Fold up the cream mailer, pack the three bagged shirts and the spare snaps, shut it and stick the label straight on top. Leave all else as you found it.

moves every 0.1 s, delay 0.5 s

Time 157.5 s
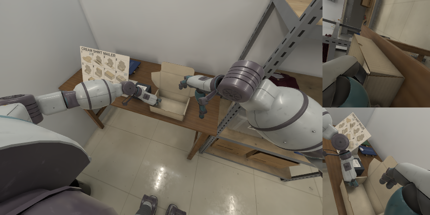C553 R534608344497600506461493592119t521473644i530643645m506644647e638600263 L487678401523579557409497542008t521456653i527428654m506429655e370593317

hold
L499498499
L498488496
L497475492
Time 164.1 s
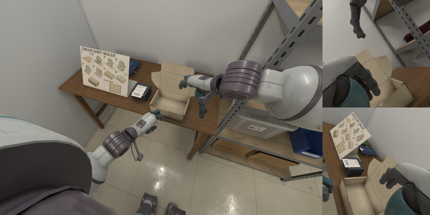C553 R534608344497600507461493592119t521473644i530643645m506644647e652555270 L494651339535582546450557435037t521471653i530413654m506413655e381634218

B516520509
B518523511
B520526512
B522529513
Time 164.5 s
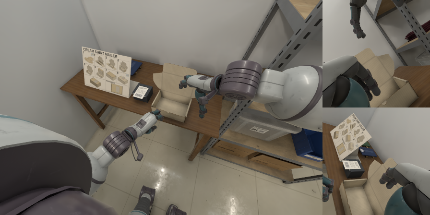C553 R534608344497600507461493592119t521473644i530643645m506644647e652556270 L494651339535582546450557435037t521471653i530413654m506413655e381634218

B524531514
B525533516
B527535517
B528537518
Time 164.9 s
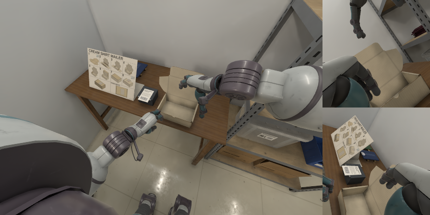C553 R534608344497600507461493592119t521473644i530643645m506644647e653556268 L494651339535582546450557435037t521471653i530413654m506413655e382634217

B529539518
B530540519
B531541519
B532542520
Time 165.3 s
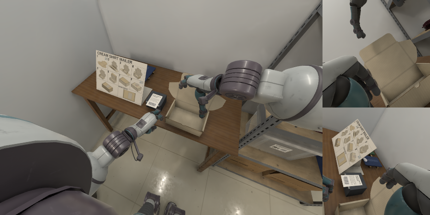C553 R534608344497600507461493592119t521473644i530643645m506644647e654556267 L494651339535582546450557435037t521471653i530413654m506413655e382634216

B532542520
B533542520
B532542519
B532542519
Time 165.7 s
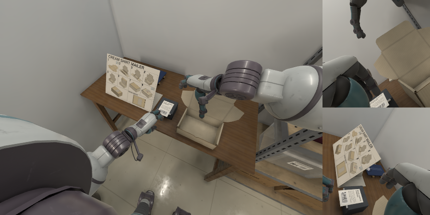C553 R534608344497600506461493592119t521473644i530643645m506644647e652555270 L495651339535582546450557435037t521471653i530413654m506413655e381633217

B531542520
B531541520
B530540519
B529538517
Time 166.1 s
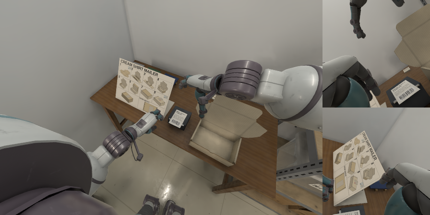C553 R534608344497600506461493592119t521473644i530643645m506644647e654555266 L494651339535582546450557435037t521471653i530413654m506413655e383633216

B528536517
B526534516
B525532515
B523530514
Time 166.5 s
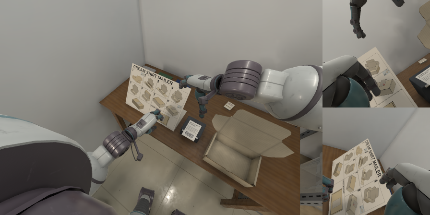C553 R534608344497600506461493592119t521473644i530643645m506644647e652555270 L495651339535582546450557435037t521471653i530413654m506413655e382633217

B521527513
B519525512
B517522510
B514519509
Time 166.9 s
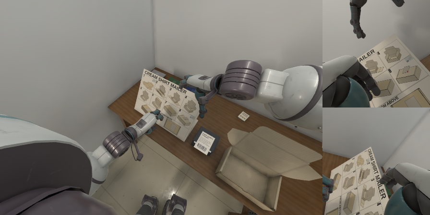C553 R534608344497600506461493592119t521473644i530643645m506644647e654555267 L495651339535582546450557435037t521471653i530413654m506413655e382633216

B512515507
B510512506
B507509504
B504506503
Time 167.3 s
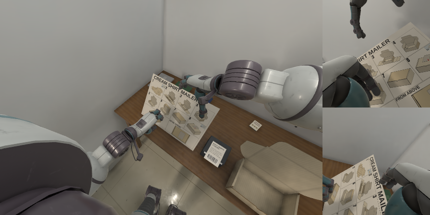C553 R534608344497600506461493592119t521473644i530643645m506644647e653555268 L495651339535582546450557435037t521471653i530413654m506413655e382633216

hold
hold
hold
hold
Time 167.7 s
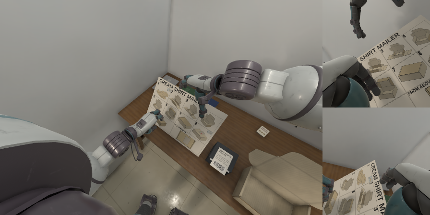C553 R534608344497600506461493592119t521473644i530643645m506644647e652555269 L495651339535582546450557435037t521471653i530413654m506413655e382633217

hold
hold
hold
hold
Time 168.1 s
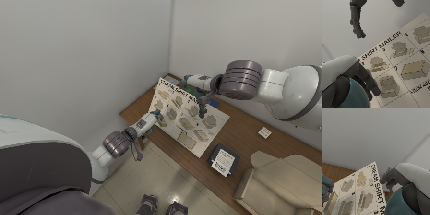C553 R534608344497600506461493592119t521473644i530643645m506644647e652556270 L494651339535582546450558435037t521471653i530413654m506413655e381634218

hold
R517500515500496500500
R533500531499492499500
R543500540498490499500
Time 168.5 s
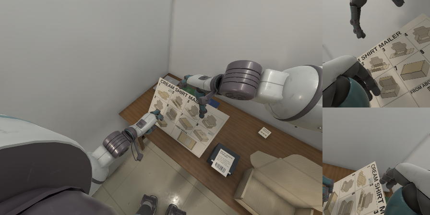C553 R534608344497600506461493592119t521473644i530643645m506644647e652556270 L495651339535582546450557435037t521471653i530413654m506413655e382634217

R542501540498489500500e507486490
R543500541499490500500e505487493
R544499540499490500500e502490497
R544500540499490499500e500495502
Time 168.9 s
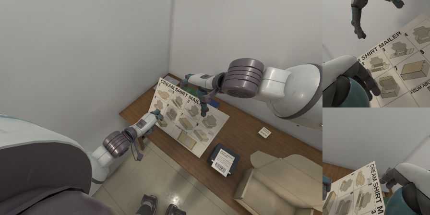C553 R542608352498600505454494589119t521473644i530643645m506644647e654554267 L495651339535582546450558435037t521471653i530413654m506413655e382634218

R542506540499490499500e497501507
R539517539499490499500e493508512
R535525537500490499500e491513514
R529538529499490499500e489520515
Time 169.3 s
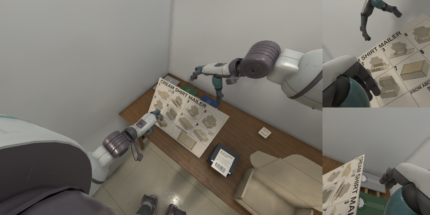C553 R557608366498600503443497582119t521473644i530643645m506644647e656549264 L495651339535582546450558435037t521471653i530413654m506413655e381634217

R521548522499490499500e488525515
R513553515500493499500e488526512
R506556509500496499500e489527509
R501558504501498499500e489527507
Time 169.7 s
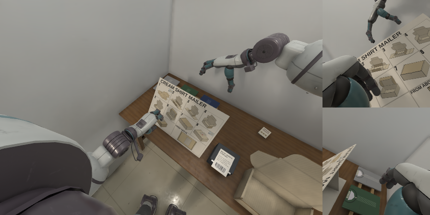C553 R574614382499600501432498573119t521473644i530643645m506644647e654551269 L495650339535582546450558435037t521471653i530413654m506413655e382634218

R498559502e489527506
R496558503501500499500e488527506
R496556503e487528506
R497536501e491518504
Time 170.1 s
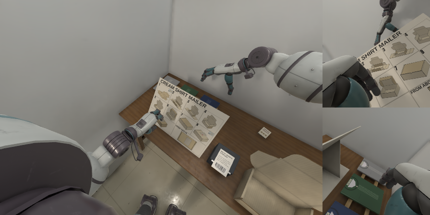C553 R580637389499600499424500565119t521473644i530643645m506644647e648562274 L495651339535582546450557435037t521471653i530413654m506413655e381634217

R499513501
hold
hold
hold
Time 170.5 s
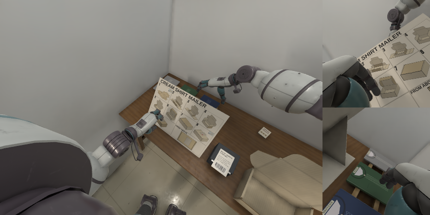C553 R578661390500600499423500564119t521473644i530643645m506644647e643573277 L494651339535582546450557435037t521471653i530413654m506413655e381633217

hold
hold
R500499501
hold
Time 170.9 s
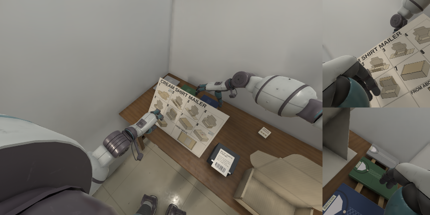C553 R579662391500600500424500564119t521473644i530643645m506644647e642575277 L495651339535582546450557435037t521471653i530413654m506413655e382634218

hold
hold
R499522500500501500500
R498541500500503500500
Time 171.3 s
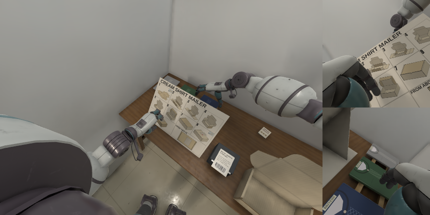C553 R579662391500600500424500564119t521473644i530643645m506644647e642575277 L495651339535582546450557435037t521471653i530413654m506413655e381634217

R498547498
R501532500e493514502
R502519500
R500513498
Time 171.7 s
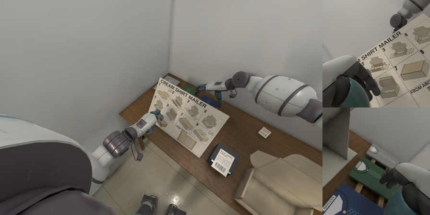C553 R579664391500600500424500565119t521473644i530643645m506644646e642576278 L495651339535582546450558435037t521471653i530413654m506413655e382634218

hold
R500501500
hold
Rt500503502i500497502m500495503
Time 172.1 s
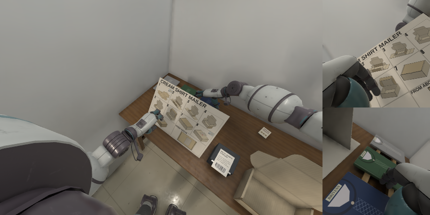C553 R578679390500600500425500566119t521473644i530643645m506644646e638583278 L494651339535582546450557435037t521471653i530413654m506413655e381633217

Rt500505503i500495503m500494504
Ri500496503m500494503
Ri500496503m500494503
Rt500497498i500496503m500495503
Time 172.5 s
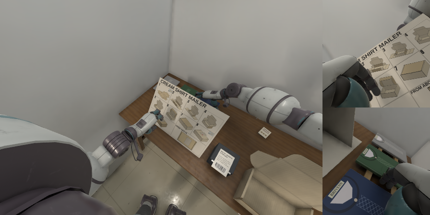C553 R578680390500600500425500566119t521473644i530643645m506644647e638584278 L495651339535582546450557435037t521471653i530413654m506413655e381633217

Ri500495503m500496503
Ri500494504m500495503
Rt500498499i500494503m500495502
Rm500494501
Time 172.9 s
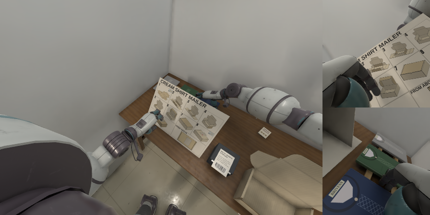C553 R578680390500600500425500566119t521478647i530638649m506636651e638584278 L495651339535582546450557435037t521471653i530413654m506413655e381633217

Ri500500499m500495500
Ri500501499m500496500
Rt500505502i500498501m500499500
Rt500517506i500489504m500495501
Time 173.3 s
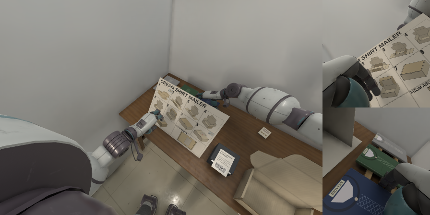C553 R578680390500600500425500566119t521474645i530631653m506630655e638584278 L495651339535582546450557435037t521471653i530413654m506413655e381633217

Rt500528508i500480505m500490501
Rt500529507i499478505m500486501
Ri499477505m500485501
hold
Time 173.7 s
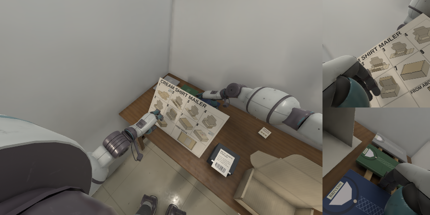C553 R578680390500600500425500566119t522475645i530630653m506628654e638584278 L494651339535582546450557435037t521471653i530413654m506413655e381633217

Rt499526505
R500498500
R500491499
R500480499
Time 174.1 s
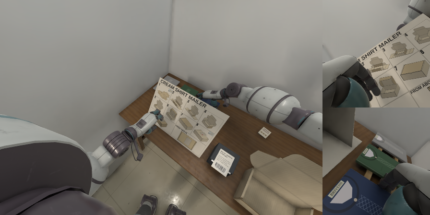C553 R579680390501600499425501566119t522479648i530630653m506629655e638583278 L495651339535582546450557435037t521471653i530413654m506413655e381634217

R500468499
R500471499
R500484499t498525504i500476505m500484501
hold
hold
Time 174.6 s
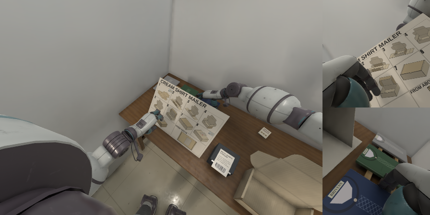C553 R578677390501600500425501566119t522479648i530630653m506629655e639582277 L494651339535582546450557435037t521471653i530413654m506413655e381633217

hold
R501478500e505486500
R501457499t497524504m501484501e511475498
R501441500e513469497
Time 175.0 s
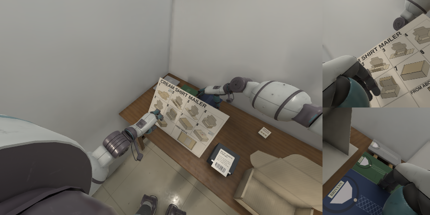C553 R578668390500600500425500566119t522479648i530630653m506629655e642579276 L495651339535582546450557435037t521471653i530413654m506413655e381633218

R501445498e511473497
R501444499e510474497
R502442499e510473495
R500445496500503501500e510474493
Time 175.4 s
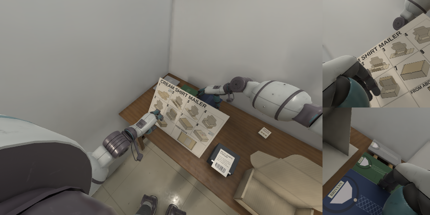C553 R579660390500600501425500567119t522479648i530630653m506629655e644573276 L495650339535582546450558435037t521471653i530413654m506413655e381634217

R497447493500507501500t497523504e511474491
R490450487501509501500e512474488
R481455479501509501500e511476487
R474462473501509501500e510480486
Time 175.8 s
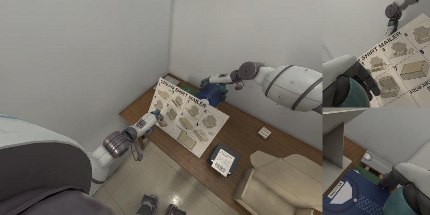C553 R579637389500600501425500566119t522479648i530630653m506629655e648562274 L495651339535582546450558435037t521471653i530413654m506413655e381634217

R470469469501508501500e509484487
R466481464500508501500e507490489
R463489462500509501500t498522504i499476505m500483501e505495491
R460494462501509501500e502500495
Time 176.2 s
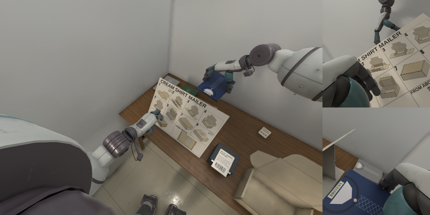C553 R576619385499600502432498573119t521479648i530630653m506629655e653552269 L495651339535582546450557435037t521471653i530413654m506413655e381633217

R459499462501508501500e500504499
R459501461500508501500e498508503
R460500461500508501500e496509507
R459500462501508501500e493510512
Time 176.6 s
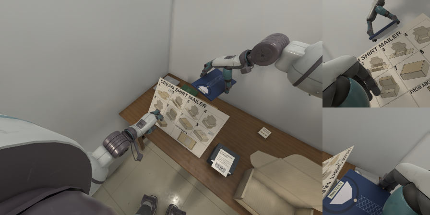C553 R562608370499600503443496582119t521479648i530630653m506629655e656547264 L495651339535582546450558435037t521471653i530413654m506413655e381633217

R462500465501508501500t498521504i499475505e491511516
R475498478e493507512
R490500491e497503506
Re500499501
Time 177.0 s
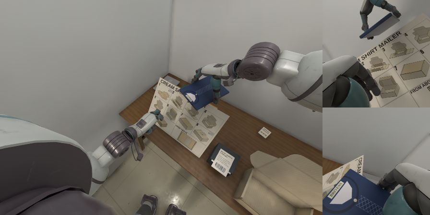C553 R545607354498600505454495589119t521479648i530630653m506629655e656550265 L495651339535582546450558435037t521471653i530413654m506413655e382634218

hold
hold
R500500500500501500500
Rt498520504 B499499497
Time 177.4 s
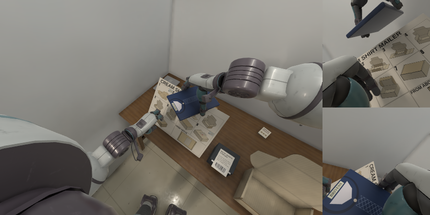C553 R535607344498600507461493592119t521479648i530630653m506629655e653553269 L495651339535582546450557435037t521471653i530413654m506413655e382634217

B495497487
B489494473
B483492458
B478489445
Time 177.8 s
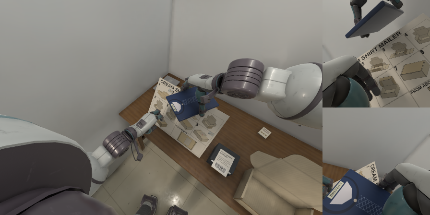C553 R535607344497600506461493592119t521479648i530630653m506629655e653553269 L494650339535582546450557435037t521471653i530413654m506413655e381633217

B474487435
B470486428
Rt498519504m500483502 B469486423
B468486421
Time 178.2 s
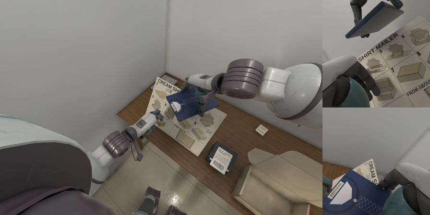C553 R535608344498600506461494592119t521479648i530630653m506628655e653553268 L495651338535582546450557435037t521471653i530413654m506413655e381633216

B469486423
B471486429
B475487436
B479489446
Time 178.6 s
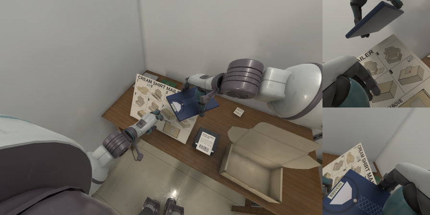C553 R535607344497600506461493592119t521479648i530629653m506628655e654553263 L494651339535582546450557435037t521471653i530413654m506413655e381634219

B484492458
B489495473
B495498488
hold
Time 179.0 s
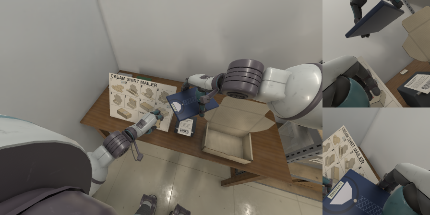C553 R535607344497600507461493592119t521478648i530629654m506628655e654553265 L494650339534582546450557435037t521471653i530413654m506413655e382634219

hold
hold
hold
hold
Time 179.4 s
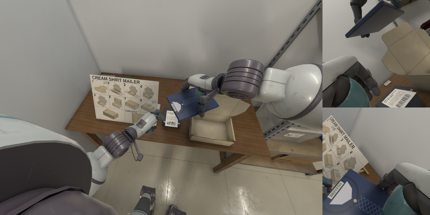C553 R535607344497600507461493592119t521478648i530629654m506628655e653553270 L494650339534582546450558435037t521471653i530413654m506413655e381634218

hold
hold
hold
R514509499502507500500
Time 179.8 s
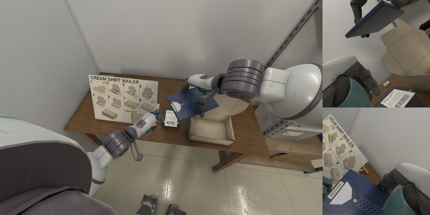C553 R535607344497600506461493592119t521478648i530629654m506628655e653553269 L494651339535582546450557435037t521471653i530413654m506413655e381633217

R529518497504514501500
R538525495506518501500
R538525495506518501500
R537526497506518500500i499475505e509518470
